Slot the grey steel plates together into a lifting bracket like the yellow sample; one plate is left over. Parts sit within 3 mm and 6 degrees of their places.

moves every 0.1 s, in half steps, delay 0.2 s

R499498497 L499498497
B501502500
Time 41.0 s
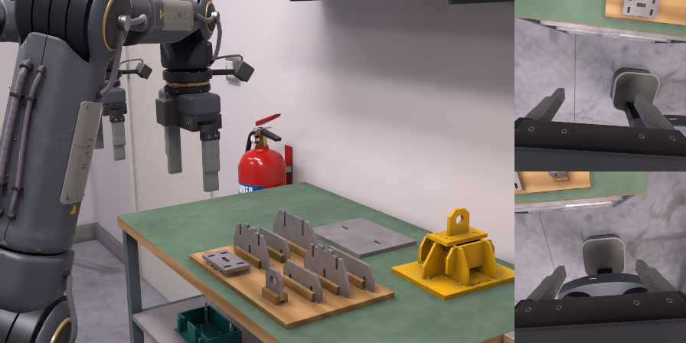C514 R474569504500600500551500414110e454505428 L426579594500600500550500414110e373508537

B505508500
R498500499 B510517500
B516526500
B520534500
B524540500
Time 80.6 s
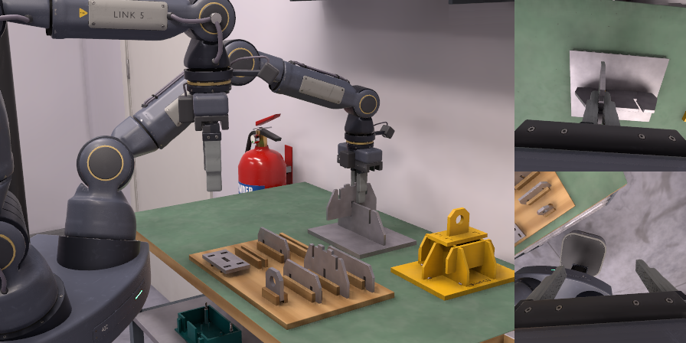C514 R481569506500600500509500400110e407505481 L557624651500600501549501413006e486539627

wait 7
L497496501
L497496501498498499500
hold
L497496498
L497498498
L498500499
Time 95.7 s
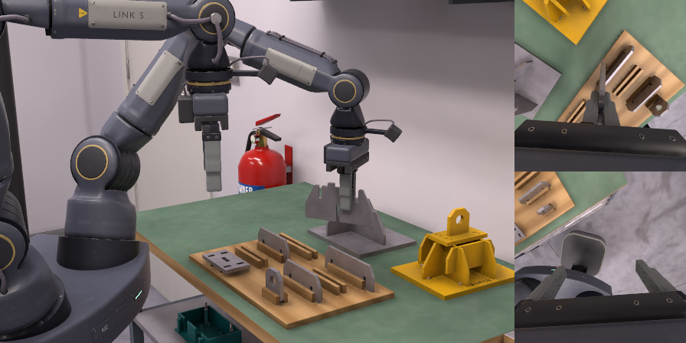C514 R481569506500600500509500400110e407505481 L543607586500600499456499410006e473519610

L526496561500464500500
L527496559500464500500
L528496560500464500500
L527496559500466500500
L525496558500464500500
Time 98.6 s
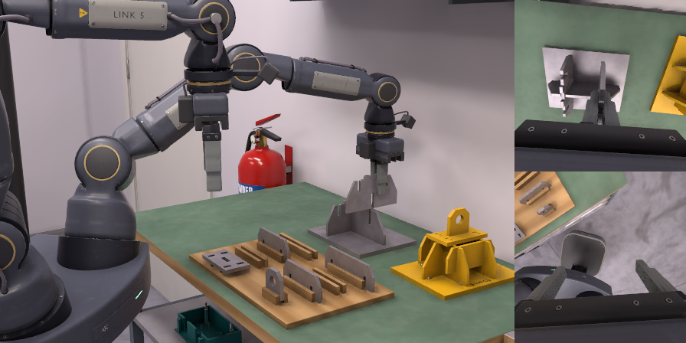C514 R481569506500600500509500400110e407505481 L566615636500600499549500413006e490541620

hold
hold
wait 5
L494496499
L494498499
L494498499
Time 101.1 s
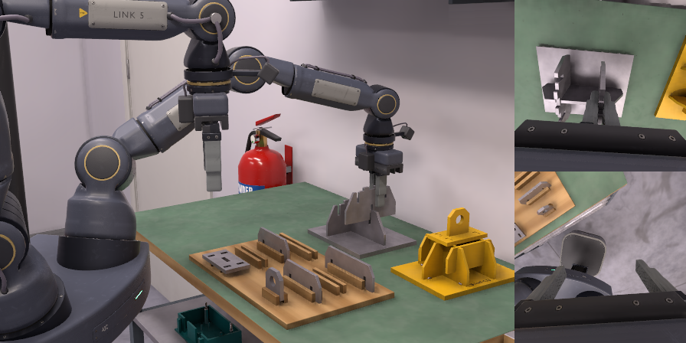C514 R481569506500600500509500400110e407505481 L565622635500600500549500413006e491542620

L497504501
hold
hold
hold
hold
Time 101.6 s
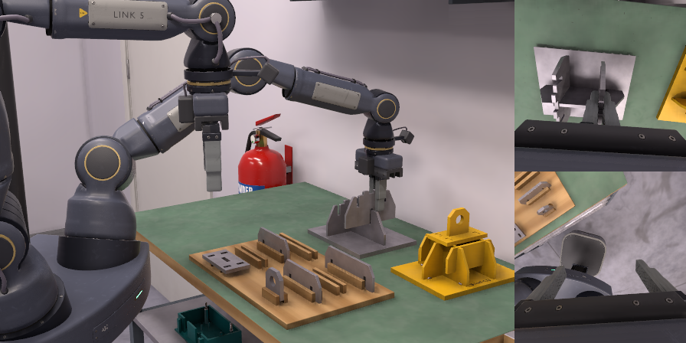C514 R481569506500600500509500400110e407505481 L565624636500600500549500413006e492543620

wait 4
L497496498
L498496496
hold
L498496496
hold
L497498498
L498500499
L498502499
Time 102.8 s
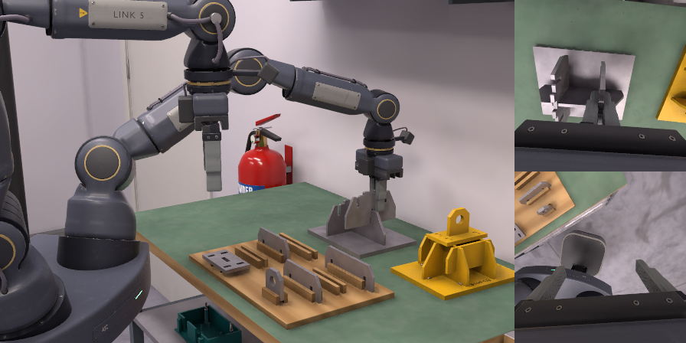C514 R481569506500600500509500400110e407505481 L565624635500600500549500413006e492543620

L498502499
L496504500
L497506498
L497504498
L497504498
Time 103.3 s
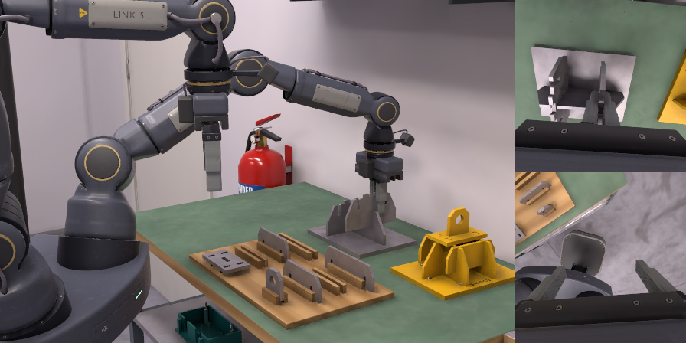C514 R481569506500600500509500400110e407505481 L565626635500600500549500413006e492543620

L497504498
L497504498
L498504499
L498504499
L498504499
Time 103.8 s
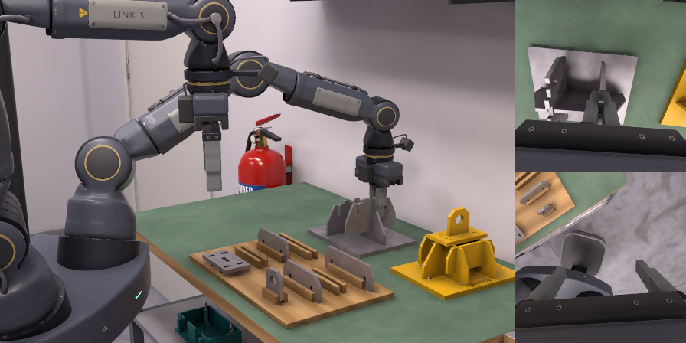C514 R481569506500600500509500400110e407505481 L565628635500600500549500413006e492544620

L497504498
L496504500
L496504500
L496506500
L498506499
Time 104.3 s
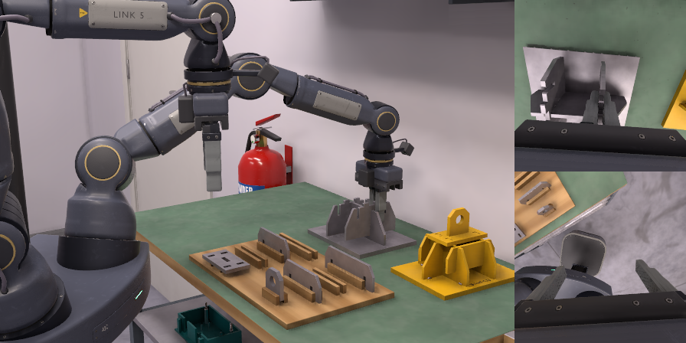C514 R481569506500600500509500400110e407505481 L565631635500600500549500413006e493545620

L498504499
L497504498
L497502498
hold
hold
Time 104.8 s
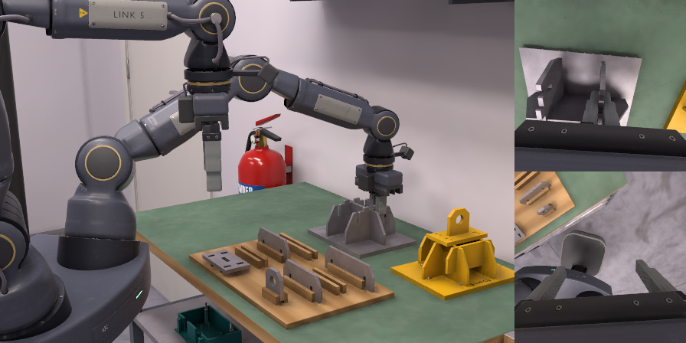C514 R481569506500600500509500400110e407505481 L565633635500600500549500413006e494546620

hold
hold
hold
hold
hold
hold
L497498501
hold
hold
hold
hold
hold
hold
hold
L498496499
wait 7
L498498499500500500518
hold
hold
hold
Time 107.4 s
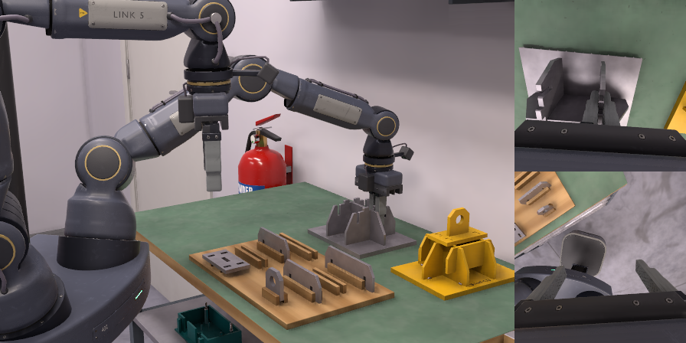C514 R481569506500600500509500400110e407505481 L565633635500600500549500413006e494546620

hold
hold
L496492500
L496486500
L497480498
L497476498
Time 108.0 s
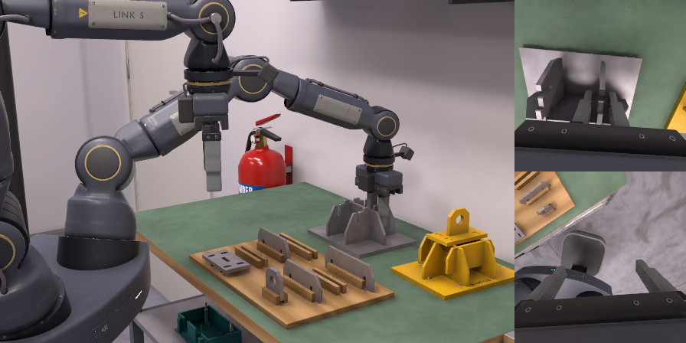C514 R481569506500600500509500400110e407505481 L565633635500600500549500413024e494546621

L496472500
L497470501
L498470499
L499468497
L498462499
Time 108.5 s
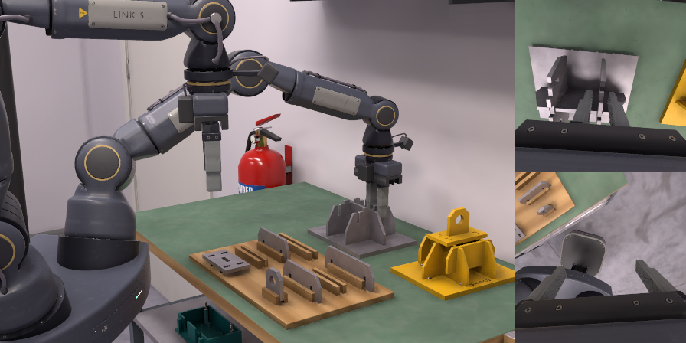C514 R481569506500600500509500400110e407505481 L565627636500600500549500413024e492543620

L497462498
L490462496
L484464492500502500500
L473470490500510500500
L465478485500520500500
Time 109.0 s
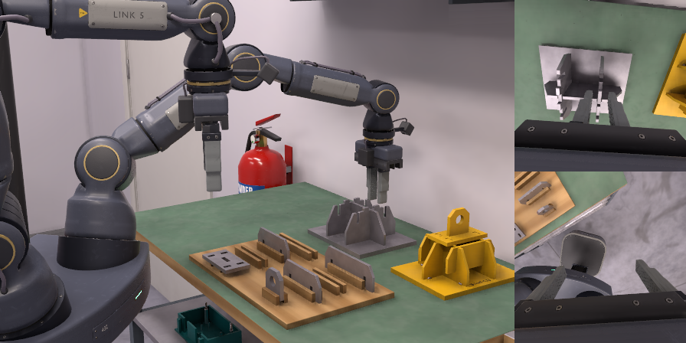C514 R481569506500600500509500400110e407505481 L565618635500600500549500413024e490540620

L460486482500528500500
L455492481500534500500
L455496481500536500500
L453498480500538500500
L452498482500538500500
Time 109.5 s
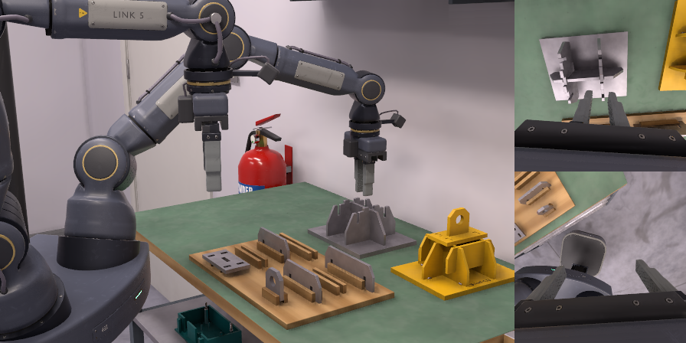C514 R481569506500600500509500400110e407505481 L556613631500600500531500405024e482530620

L452498482500538500500
L451498481500538500500
L452498479500538500500
L452496479500538500500
L452498479500538500500
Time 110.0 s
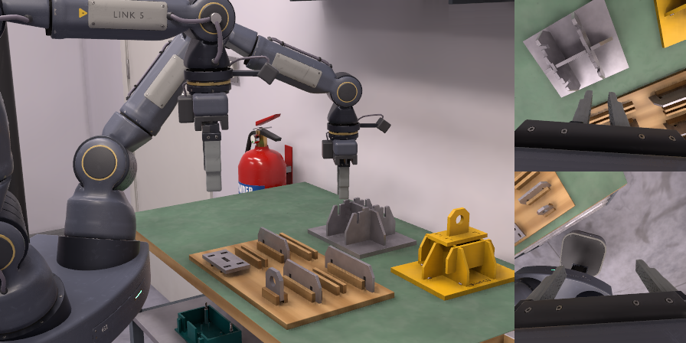C514 R481569506500600500509500400110e407505481 L543613626500600500495500400024e472522622

L450498478499538502500
L453498480499538502500
L451498481500540500500
L451498481500538500500
L451498481502538501500
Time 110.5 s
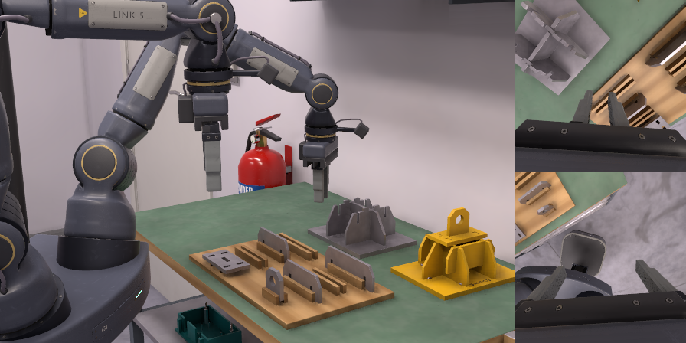C514 R481569506500600500509500400110e407505481 L531613620500600500460500408024e463516624

L452498479500538500500
L455498481500536500500
L453500480500536500500
L454500479500536500500
L457502482500534500500
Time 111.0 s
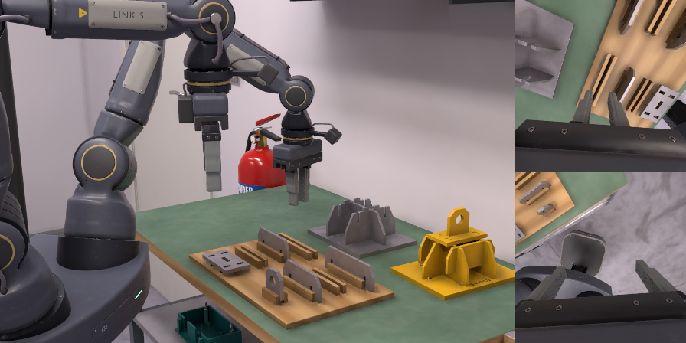C514 R481569506500600500509500400110e407505481 L519613615500600500430500428024e453512625

L460508484499526502500
L465516485499514502500
L473526490500506500500
L481532493
L489534495
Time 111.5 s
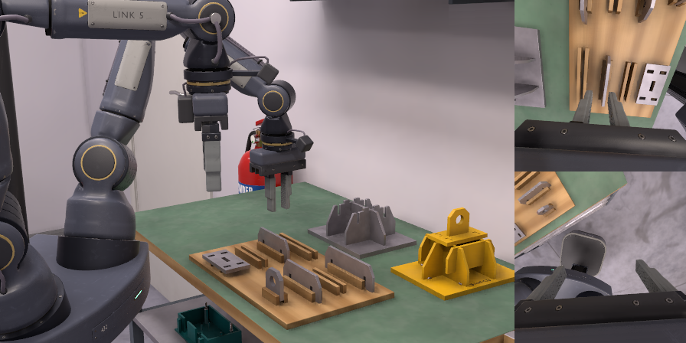C514 R481569506500600500509500400110e407505481 L508615610500600500414500449024e447510626

L495534497
L497532501
L497530501
L497528501
L498526499
